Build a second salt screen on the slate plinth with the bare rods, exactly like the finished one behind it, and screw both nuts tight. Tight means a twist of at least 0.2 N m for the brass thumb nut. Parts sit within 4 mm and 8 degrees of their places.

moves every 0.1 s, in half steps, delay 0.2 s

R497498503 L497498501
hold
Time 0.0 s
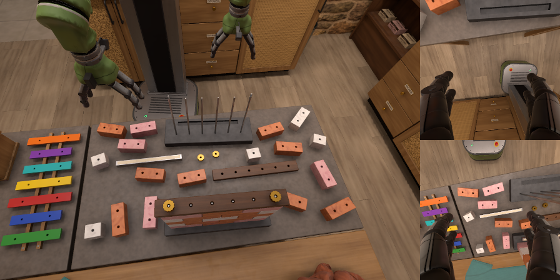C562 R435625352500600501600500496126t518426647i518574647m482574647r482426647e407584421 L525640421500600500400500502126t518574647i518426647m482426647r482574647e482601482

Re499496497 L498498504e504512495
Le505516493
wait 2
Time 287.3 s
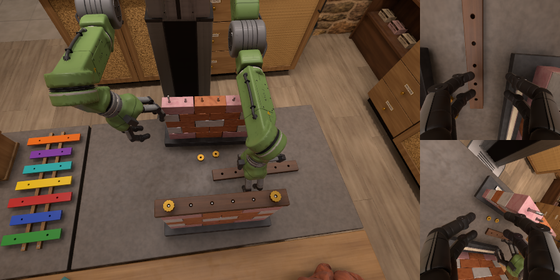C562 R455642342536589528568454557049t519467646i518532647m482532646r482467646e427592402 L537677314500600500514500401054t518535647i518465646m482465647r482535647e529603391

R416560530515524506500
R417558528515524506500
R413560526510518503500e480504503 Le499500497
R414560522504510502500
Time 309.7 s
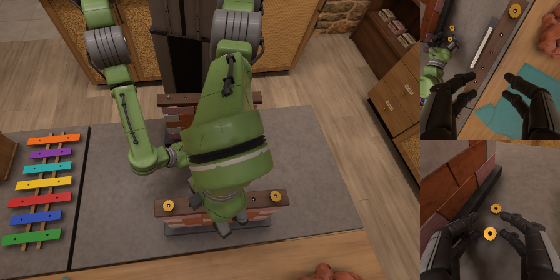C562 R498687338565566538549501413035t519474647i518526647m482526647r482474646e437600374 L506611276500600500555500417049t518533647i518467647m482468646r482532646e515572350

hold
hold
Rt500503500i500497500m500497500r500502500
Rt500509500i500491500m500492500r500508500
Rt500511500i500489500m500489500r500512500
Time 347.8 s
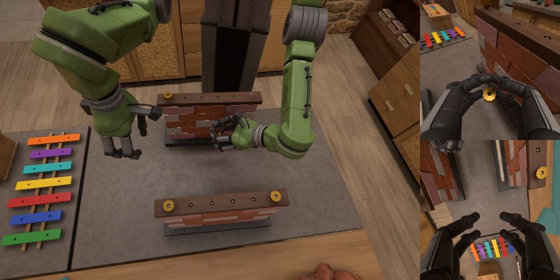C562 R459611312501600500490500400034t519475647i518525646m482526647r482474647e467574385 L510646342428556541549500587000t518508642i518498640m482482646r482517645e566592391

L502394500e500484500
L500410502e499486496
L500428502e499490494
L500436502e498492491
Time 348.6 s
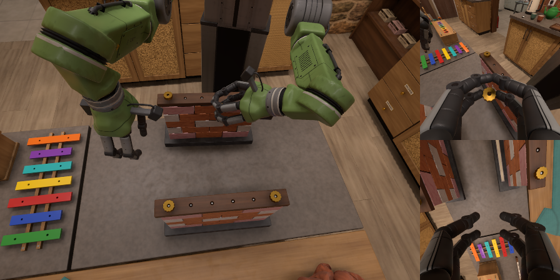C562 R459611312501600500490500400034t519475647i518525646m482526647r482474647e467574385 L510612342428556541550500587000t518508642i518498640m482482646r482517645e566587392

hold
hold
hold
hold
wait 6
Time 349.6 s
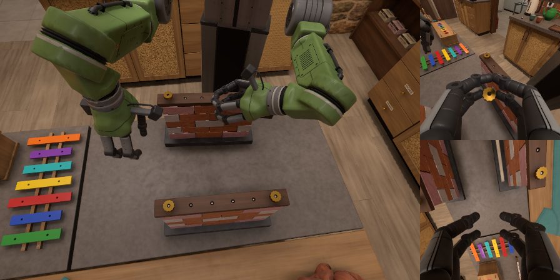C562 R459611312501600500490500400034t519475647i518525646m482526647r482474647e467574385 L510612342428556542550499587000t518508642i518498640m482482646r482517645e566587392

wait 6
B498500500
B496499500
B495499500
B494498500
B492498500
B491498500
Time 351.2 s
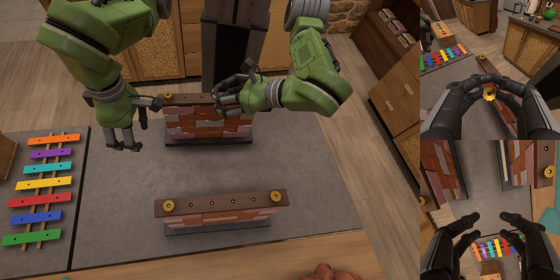C562 R459611318501600500490500400034t519475647i518525646m482526647r482474647e467574391 L510612348428556542550499587000t518508642i518498640m482482646r482517645e566587398

B490498500
B491498500
B491498500
B492498500
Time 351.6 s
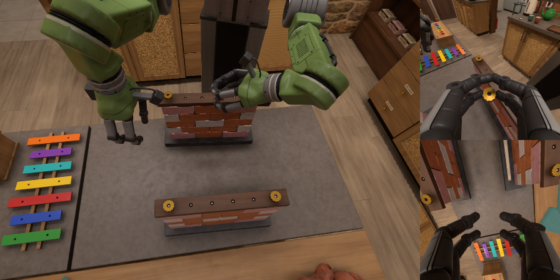C562 R459611322501600500490500400034t519475647i518525646m482526647r482474647e467574395 L509612352428556542550499587000t518508642i518498640m482482646r482517645e565587402

B493498500
B495498500
B497499500
B498500500
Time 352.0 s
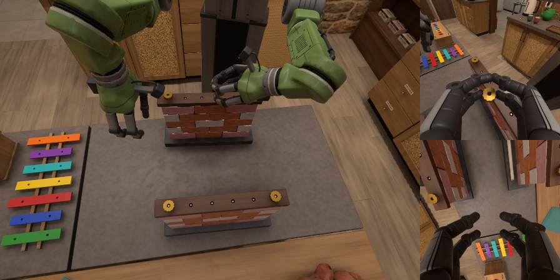C562 R459611325501600500490500400034t519475647i518525646m482526647r482474647e466574398 L509612355428556542550499587000t518508642i518498640m482482646r482517645e565587405

hold
B499500500
B498499500
B496499500
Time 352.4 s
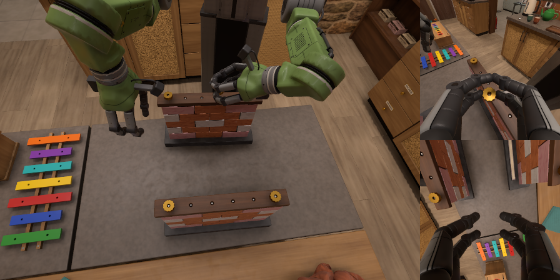C562 R459611326501600500490500400034t519475647i518525646m482526647r482474647e467574399 L509612356428556542550499587000t518508642i518498640m482482646r482517645e565587406

B494499500
B493498500
B492497500
B491498500
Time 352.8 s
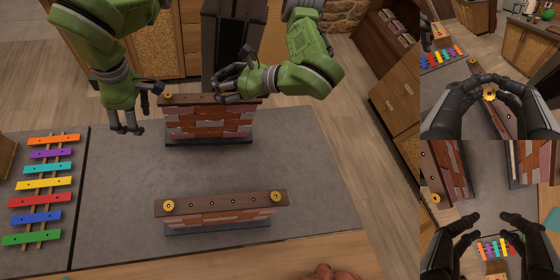C562 R459611328501600500490500400034t519475647i518525646m482526647r482474647e466574401 L509612358428555542550499587000t518508642i518498640m482482646r482517645e565587408

B491498500
B490497500
B490497500
B490498500
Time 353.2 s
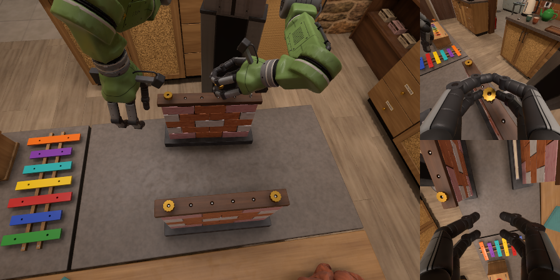C562 R458611332501600500490500400034t519475647i518525646m482526647r482474647e466574405 L509612362428556542550499587000t518508642i518498640m482482646r482517645e565587412

B490498500
B491497500
B492498500
B493498500
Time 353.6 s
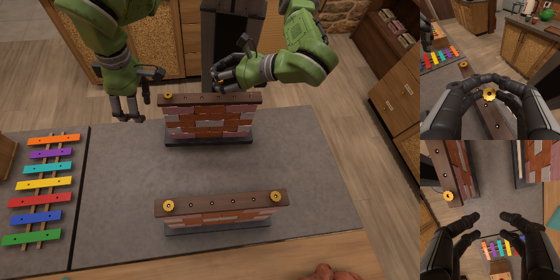C562 R458611336501600500490500400034t519475647i518525646m482526647r482474647e466574410 L509612366428556542550499587000t518508642i518498640m482482646r482517645e565587416

B493498500
B495499500
B496499500
hold
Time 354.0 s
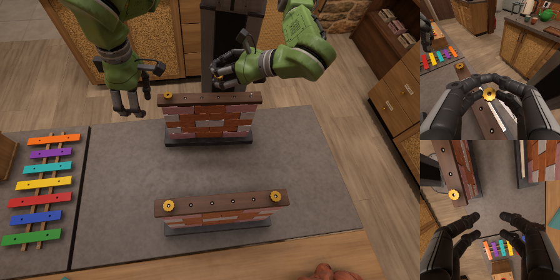C562 R458611339501600500490500400034t519475647i518525646m482526647r482474647e466574412 L509612369428556542550499587000t518508642i518498640m482482646r482517645e565587419

hold
B499500500
B497500500
B496499500
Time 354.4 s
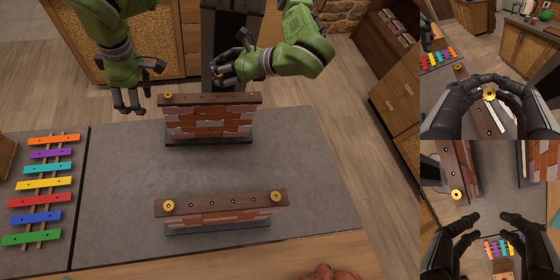C562 R458611340501600500490500400034t519475647i518525646m482526647r482474647e466574413 L508612370428556542550499587000t518508642i518498640m482482646r482517645e564587420

B495499500
B493498500
B492498500
B491497500
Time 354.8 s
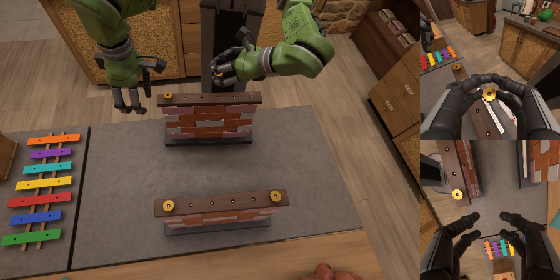C562 R458611342501600500490500400034t519475647i518525646m482526647r482474647e466574416 L509612372428555542550499587000t518508642i518498640m482482646r482517645e564587422

B491498500
B490498500
B490497500
B490497500
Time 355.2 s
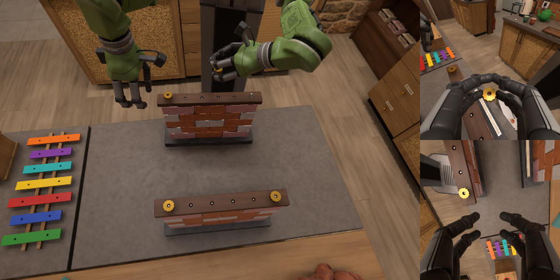C562 R458611346501600500490500400034t519475647i518525646m482526647r482474647e466574419 L508612376428556542550499587000t518508642i518498640m482482646r482517645e564587426

B490498500
B491498500
B492498500
B493498500
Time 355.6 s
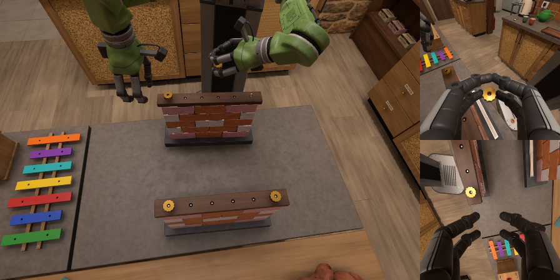C562 R458611351501600500490500400034t519475647i518525646m482526647r482474647e465574424 L508612381428556542550499587000t518508642i518498640m482482646r482517645e564587431

B493498500
B495498500
B497499500
hold
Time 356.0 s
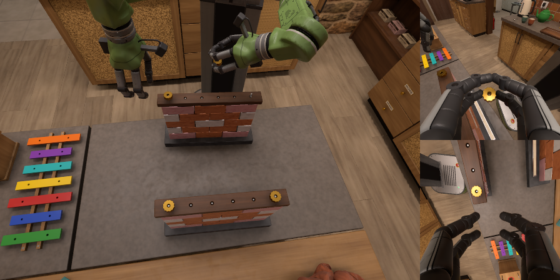C562 R457611354501600500490500400034t519475647i518525646m482526647r482474647e465574427 L508612384428555542550499587000t518508642i518498640m482482646r482517645e564587434

B499500500
B498500500
B497499500
B496499500
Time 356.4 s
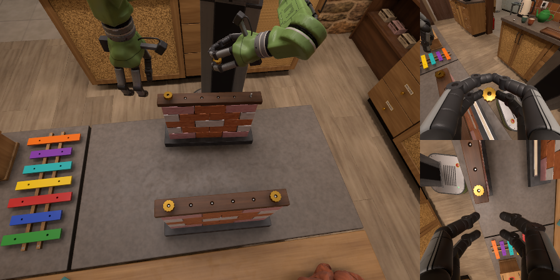C562 R457611354501600500490500400034t519475647i518525646m482526647r482474647e465574427 L508612384428556542550499587000t518508642i518498640m482482646r482517645e564587434

B494499500
B493498500
B492498500
B491498500
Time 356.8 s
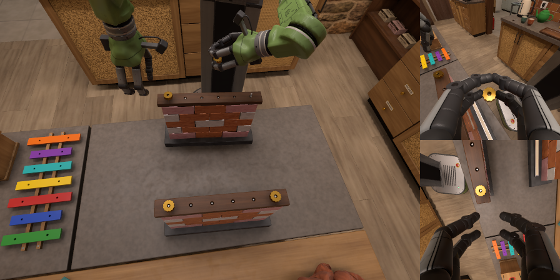C562 R457611357501600500490500400034t519475647i518525646m482526647r482474647e465574430 L508612386428555542550499587000t518508642i518498640m482482646r482517645e564587437

B490498500
B490497500
B490497500
B490497500
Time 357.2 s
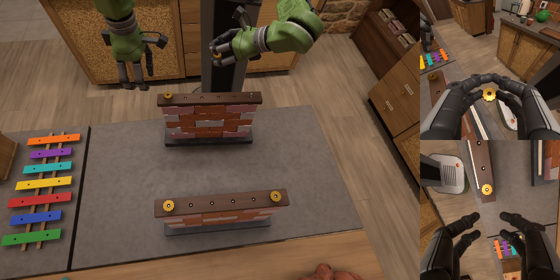C562 R457611361501600500490500400034t519475647i518525646m482526647r482474647e465574434 L508612390428555542550499587000t518508642i518498640m482482646r482517645e564587441

B491498500
B491498500
B492498500
B493498500
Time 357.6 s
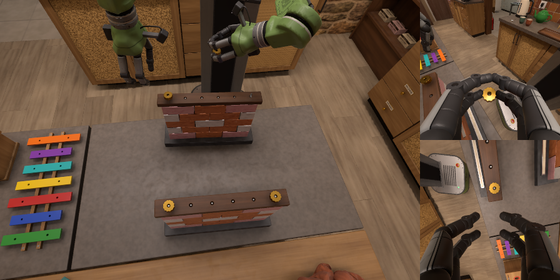C562 R457611365501600500490500400034t519475647i518525646m482526647r482474647e465574438 L507612395428556542550499587000t518508642i518498640m482482646r482517645e563587445

B494498500
B495498500
B496499500
hold
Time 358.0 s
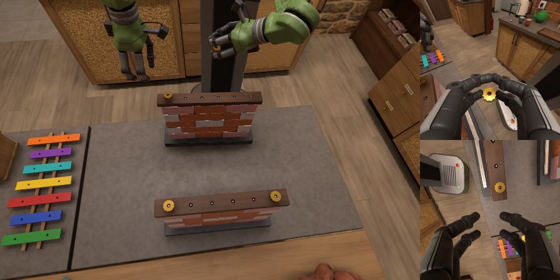C562 R457611368501600500490500400034t519475647i518525646m482526647r482474647e464574441 L507612398428555542550499587000t518508642i518498640m482482646r482517645e563587448

B499500500
B498499500
B495499500
Lr500464480 B492498500
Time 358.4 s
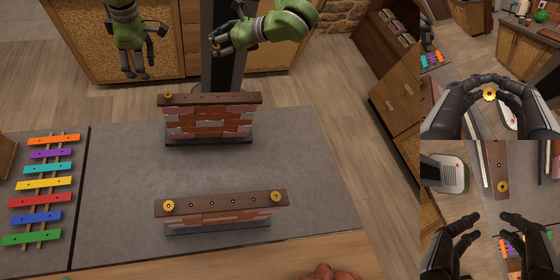C562 R457611369501600500490500400034t519475647i518525646m482526647r482474647e464574442 L507612399428556542550499587000t518508642i518498640m482482646r482517645e563587449

B491498500
B492498500
B494498500
B496499500
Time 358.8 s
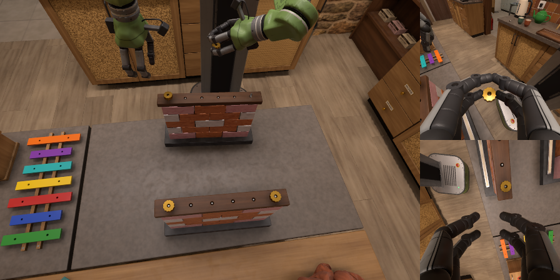C562 R457611372501600500490500400034t519475647i518525646m482526647r482474647e464574446 L507612402428556542550499587000t518508642i518498640m482482646r482517645e563587452

hold
hold
hold
hold
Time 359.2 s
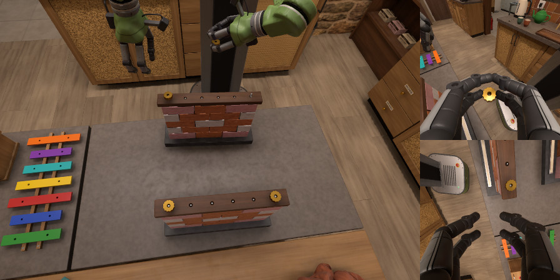C562 R456611374501600500490500400034t519475647i518525646m482526647r482474647e464574446 L507612404428556542550499587000t518508642i518498640m482482646r482517645e563587453

hold
hold
hold
hold
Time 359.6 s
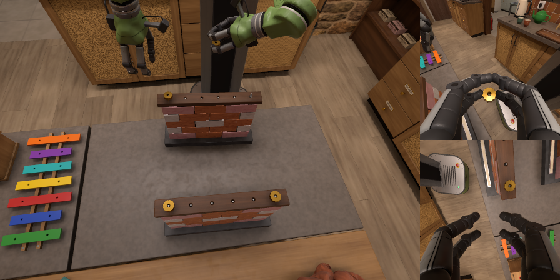C562 R457611374501600500490500400034t519475647i518525646m482526647r482474647e464574446 L507612404428556542550499587000t518508642i518498640m482482646r482517645e563587453

hold
hold
hold
L501500480498492498500
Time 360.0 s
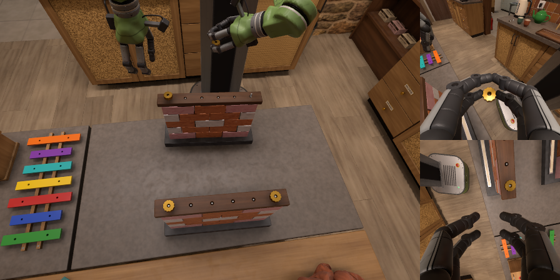C562 R457611374501600500490500400034t519475647i518525646m482526647r482474647e464574446 L507612403428556542550499587000t518508642i518498640m482482646r482517645e563587453

L501502457497482495500
L504504446497478495500
L506504444497478495500
L512504447499478496500
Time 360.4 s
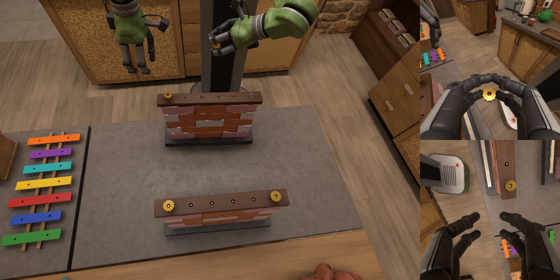C562 R457611374501600500490500400034t519475647i518525646m482526647r482474647e464574446 L507613397426557536543499590000t518508642i518498640m482482646r482517645e563589450

L521504451499478496500
L528504457497478497500
L535504461497476497500
L539504464498476500500
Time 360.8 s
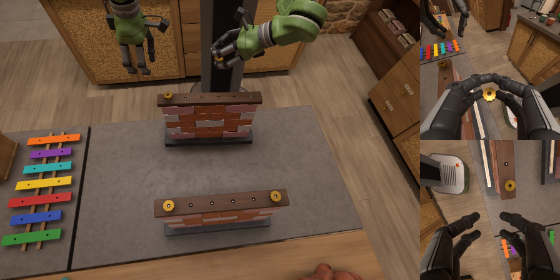C562 R457611373501600500490500400034t519475647i518525646m482526647r482474647e464574446 L510614385424560524529498596000t518508642i518498640m482482646r482517645e564590446

L542506468498478500500
L544508469498478500500
L544510469500478502500
L542508468500478502500
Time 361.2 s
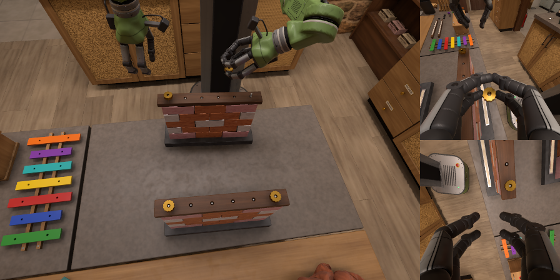C562 R457611374501600500490500400034t519475647i518525646m482526647r482474647e464574446 L519616377421560510512499599000t518508642i518498640m482482646r482517645e567592447

L542506467500478502500
L542506467499478504500
L539508466499478504500
L531514472499480504500
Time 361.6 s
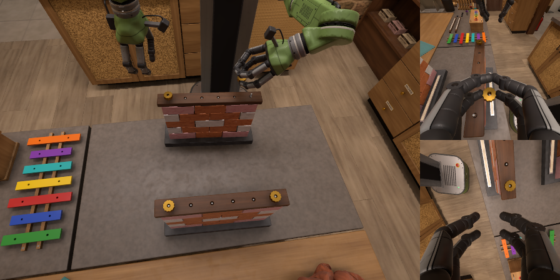C562 R457611374501600500490500400034t519475647i518525646m482526647r482474647e464574446 L528618369419559497496499600000t518508642i518498640m482482646r482517645e570594446

L525520481497484503500
L514514493497490503500
hold
hold
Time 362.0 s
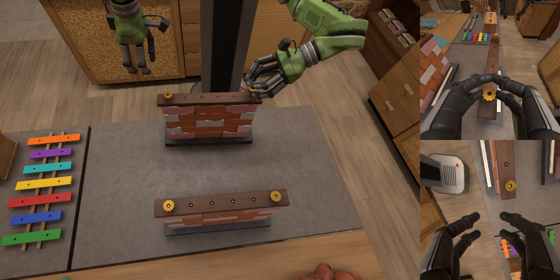C562 R457611374501600500490500400034t519475647i518525646m482526647r482474647e464574446 L534621363418556486483500599000t518508642i518498640m482482646r482517645e571596447

hold
L500498502
hold
hold
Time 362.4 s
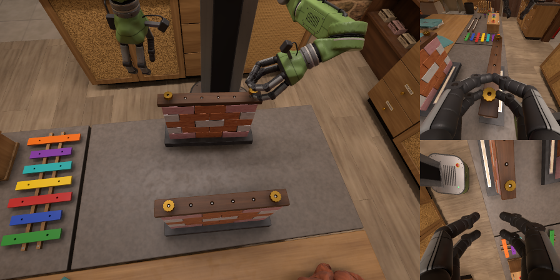C562 R457611374501600500490500400034t519475647i518525646m482526647r482474647e464574446 L534621363418556485482500598000t518508642i518498640m482482646r482517645e571596447

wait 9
L497498503500500498500
L497496505
L497498505
L499502504
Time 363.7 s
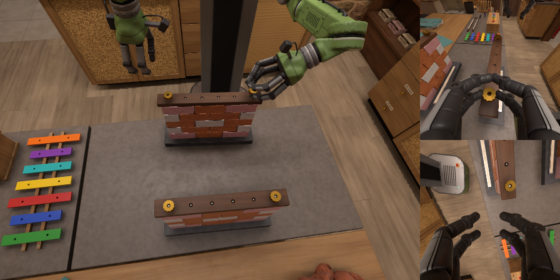C562 R457611374501600500490500400034t519475647i518525646m482526647r482474647e464574446 L534621363419556486482500598000t518508642i518498640m482482646r482517645e571596447

L499506504
L499510504
L499514504
L499514504
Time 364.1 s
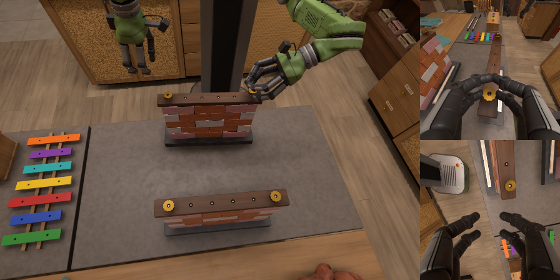C562 R457611374501600500490500400034t519475647i518525646m482526647r482474647e464574446 L534623363419556486482500598000t518508642i518498640m482482646r482517645e571596448

L499508504
hold
hold
hold
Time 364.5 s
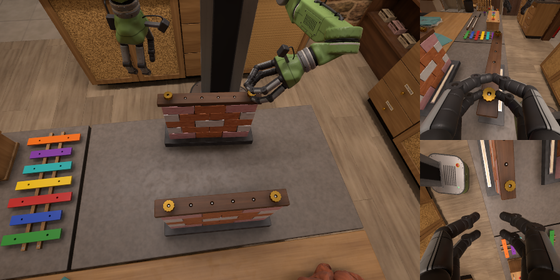C562 R457611373501600500490500400034t519475647i518525646m482526647r482474647e464574446 L534625363419556486482500598000t518508642i518498640m482481646r482516645e571597448

hold
Lt500486493i500518489m500537479r500465481
Lt500494497i500509496m500527487r500476489
Lt500508502i500490504m500508497r500495498
Lt500517504i500478506m500494500r500508501
Lt500516504i500478506m500493501r500510502
Lm500494501r500510502
Lr500505501
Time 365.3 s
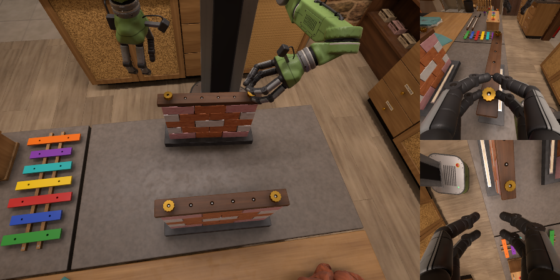C562 R457611374501600500490500400034t519475647i518525646m482526647r482474647e464574446 L534625363419556486483500598019t518519645i518485645m482478646r482519645e571597448

Lm500499500r500501500
Lm500501500
hold
hold
hold
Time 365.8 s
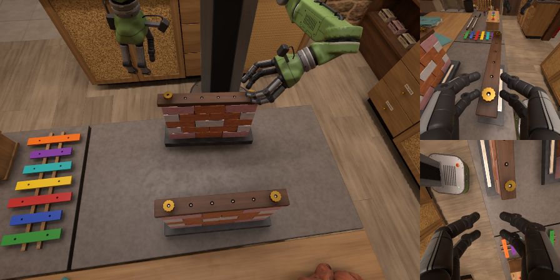C562 R457611374501600500490500400034t519475647i518525646m482526647r482474647e464574446 L534625364419556486482500598035t518525646i518475647m482475647r482526647e571597448

hold
hold
L497496503
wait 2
R502500498 L502496502t500501500i500499500m500499500
R519508480500496500500t500499499i500501500m500501500 L505478503
R538520459500490500500 L510462502500500498500i500499500
